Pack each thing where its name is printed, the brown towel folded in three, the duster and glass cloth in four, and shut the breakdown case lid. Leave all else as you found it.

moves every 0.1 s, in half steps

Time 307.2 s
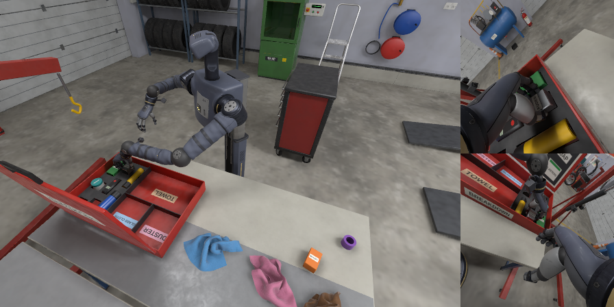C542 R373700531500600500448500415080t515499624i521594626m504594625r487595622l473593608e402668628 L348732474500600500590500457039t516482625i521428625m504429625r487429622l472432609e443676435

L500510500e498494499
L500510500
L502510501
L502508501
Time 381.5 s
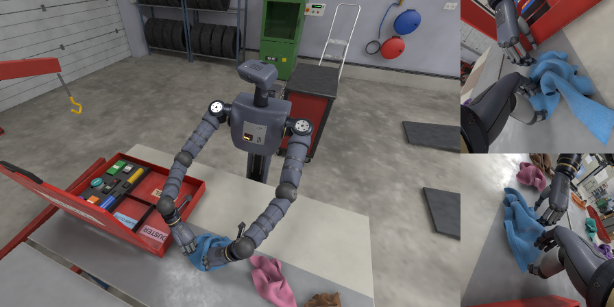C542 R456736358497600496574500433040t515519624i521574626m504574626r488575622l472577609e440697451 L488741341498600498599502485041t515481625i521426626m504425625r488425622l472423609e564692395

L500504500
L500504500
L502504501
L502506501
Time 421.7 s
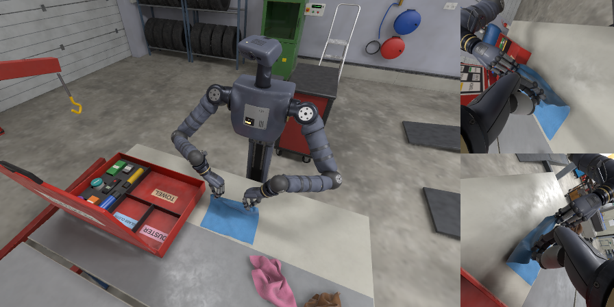C542 R483718414489597476598507484000t516546622i522558626m504555625r487551622l473553609e429691492 L528718395491597476578492439000t514447619i528449624m503441627r488450622l472449609e620691415

R496500486504500498500 L497502487503500500500
R496502479504500498500 L495502481506500499500
R496502473505500497500 L494504472507500498500
R494504469507500498500 L494504469508500496500
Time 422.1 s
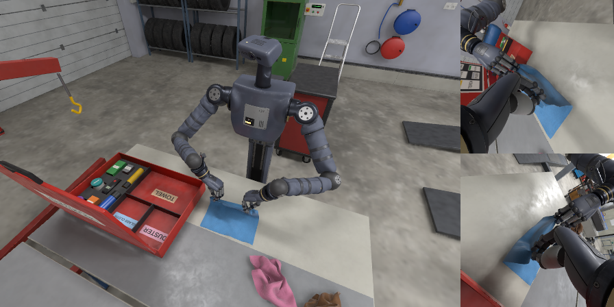C542 R482719410491597479599506484000t516546622i522558626m504555625r487551622l473553609e430691488 L527718392491597479578494438000t514447619i528449624m503441627r488450622l472449609e617691413

R492504468507500498500 L493506471507500498500
R493506471505500497500 L491508472507500498500
R491508472505500497500 L493510474507500498500
R490512474507500498500 L492512475505500497500
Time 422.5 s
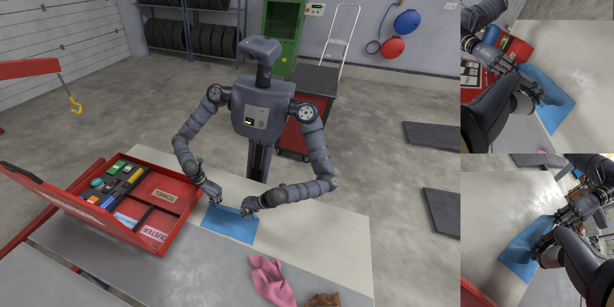C542 R481720403494599484599504485000t516546622i522558626m504555625r487551622l473553609e432690482 L525720385493599485578496438000t514447619i528449624m504441627r488450622l472449609e612690410

R490514474507500498500 L492514475504498498500
R490516474504500498500 L490516477504500498500
R489516476504500498500 L490516477504500498500
R490516477504500498500 L490516477505500497500
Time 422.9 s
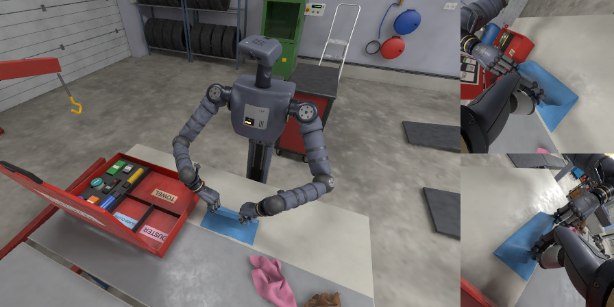C542 R478724397496599489599503485000t516546622i522558626m504555625r487551622l473553609e434690477 L523724380495599489578497438000t514447619i528449624m504441627r488450622l472449609e608690408

R489518478504500498500 L492518478507500498500
R491518480506500499500 L492518478504500498500
R492520481507500498500 L494520482504500498500
R494520485505500497500 L494520485504500498500
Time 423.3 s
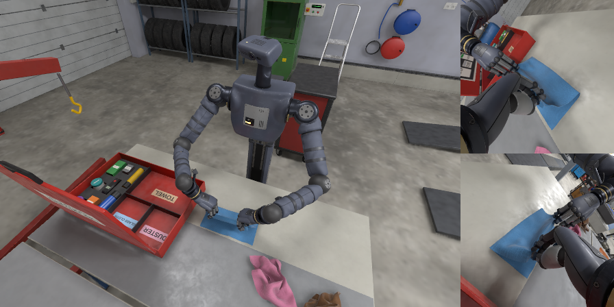C542 R476728393497600493599502485000t516546622i522558626m504555625r487551622l473553609e436689472 L521728376497600493578498438000t514447619i528449624m503441627r488450622l472449609e603689406

R496520486504500498500 L496520486504500498500
R493522487504500498500 L494522488504500498500
R493524487504500498500 L494522488505498497500
R494522488506500499500 L494522488505500497500
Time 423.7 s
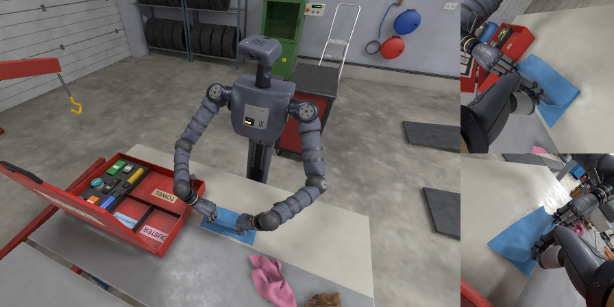C542 R475733390499600497599500485000t516546622i522558626m504555625r487551622l473553609e439689469 L520733373499600497578499438000t514447619i528449624m503441627r488450622l472449609e598689405

R496520489506500499500 L496520489504500498500
R496516489 L498516490503500500500
R496510492501500498500 L498510493
R498506496 L498506496501500498500
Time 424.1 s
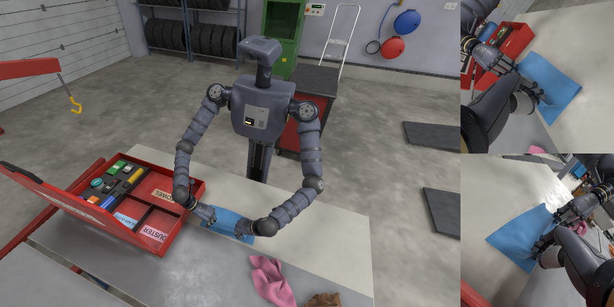C542 R474736388500600500599500485000t516546622i522558626m504555625r487551622l473553609e441689466 L519736371499600500578500438000t514447619i528449624m504441627r488450622l472449609e595689404

hold
hold
hold
R500500500 L503498503
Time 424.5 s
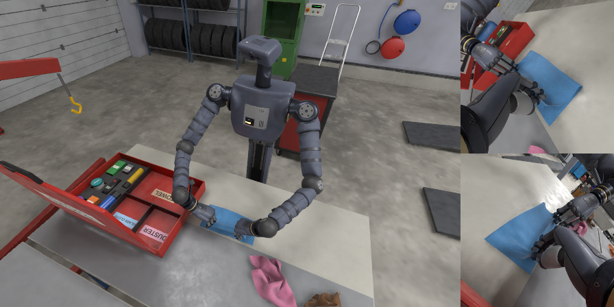C542 R475737388500600500599499485000t516546622i522558626m504555625r487551622l473553609e441689465 L519737371500600500578500438000t514447619i528449624m504441627r488450622l472449609e594689404

R498500499 L503498505
R500500497 L505496509
R498502496 L507494513
R498506496 L507496513
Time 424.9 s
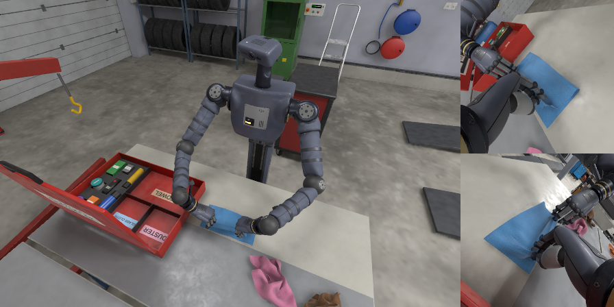C542 R474737387501600500599499485000t516546622i522558626m504555625r487551622l473553609e441688465 L521736373500600500578500438000t514447619i528449624m503441627r488450622l472449609e597689405

R500508497 L506500512
R498510499 L503506505
R497510500 L502512501
R497510500 L500516500
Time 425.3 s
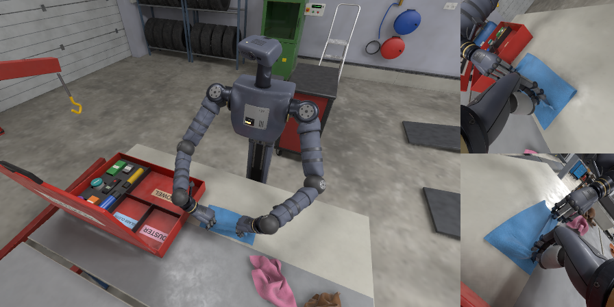C542 R474739387501600500599499485000t516546622i522558626m504555625r487551622l473553609e442689464 L521738374500600500578500438000t514447619i528449624m503441627r488450622l472449609e598690406

R498510499 L498518499
L500514497
R500504500 L501510498
hold
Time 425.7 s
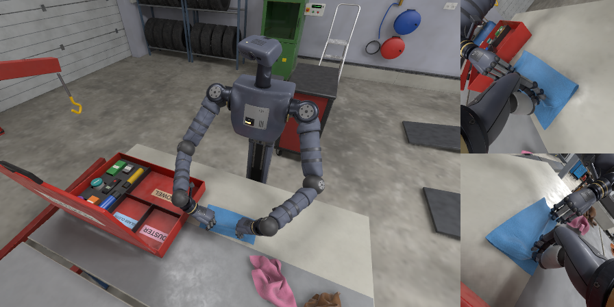C542 R474740386501600500599499485000t516546622i522558626m504555625r487551622l473553609e443689464 L521740374500600500578500438000t514447619i528449624m503441627r488450622l472449609e597691406

hold
hold
R497500500t501514494i498487495m500495498 L501500498t505483491i492512495m501513494l500499500
R496498502t500504498i498493497m500499499r500504500l499504500 L503498497t503497498i492505497m501508496r500496500l500496500
R493498502t499491501i499501499m500504500r500508500l500506500 L507496495t502515504i494495500m501500498r500489500l500492500
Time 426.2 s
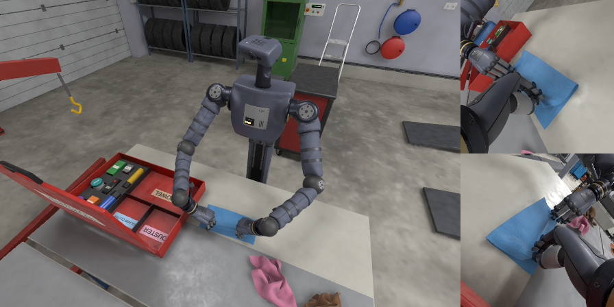C542 R474740387500600500599499485000t516546622i521559626m504556625r487551621l473554609e442689464 L521740374500600500578500438000t512447619i524448625m503441627r488450622l472448609e597691406

R490498502t499489502r500508500l500508500 L508496493t503518505i498495500r500493500
R489496501t500480502i500509500m500511500r500512500l500510500 L507496495t505529506i498484501m501494498r500490500l500487500
R492496501t500488501i500504500m500505500r500505500l500506500 L507496495t506521505i498491501m500498499r500495500l500494500
R492494501t500488500i500510500m500510500r500510500l500510500 L507494495t502516501i498484500m500489499r500491500l500490500
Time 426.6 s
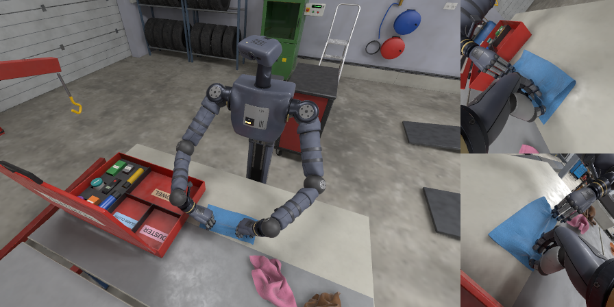C542 R472740387500600500599500485022t515527624i521565625m504565625r487564621l472565609e441688465 L523739372500600500578500438024t516474625i520435625m504435625r488437622l472435609e598690406

R492490501t500498500i500503500m500502500r500504500l500505500 L508490493t499502500i499491500m500494500l500495500
R492482501t500493500i500508500m500508500r500510500l500510500 L509482495t498505499i499485499m500488499r500490500l500490500
R493476502t500498500i500503500m500503500r500504500l500505500 L509476495t499501499i499492499m500494499r500494500l500494500
R492472504t500493500i500507500m500507500r500507500l500508500 L513472493500498500500t500505500i500490499m501491499r500492500l500492500
